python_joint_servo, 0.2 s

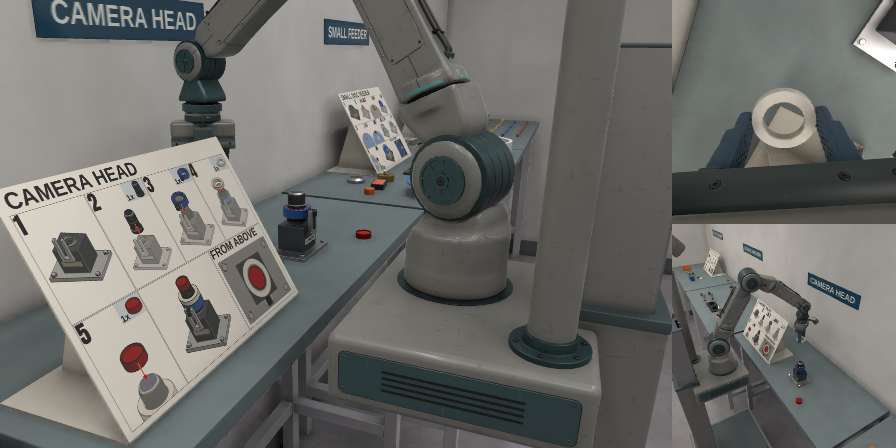R joints 17 25 8 104 -4 51 49, 541 -86 162, 0 1 -100, -83 -55 -1, 57. Torso joints 556. Base. Camera -62 771 409, 35 -89 -30, -93 -37 1
arm.servo_j([0.292, 0.432, 0.141, 1.822, -0.063, 0.890, 0.860])
arm.gripper.move(0.057)
torso.move(0.556)
base.move(0.000, 0.000, 0.000)

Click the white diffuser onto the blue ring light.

arm.servo_j([0.403, 0.364, 0.125, 1.886, -0.054, 0.891, 0.698])
arm.gripper.move(0.047)
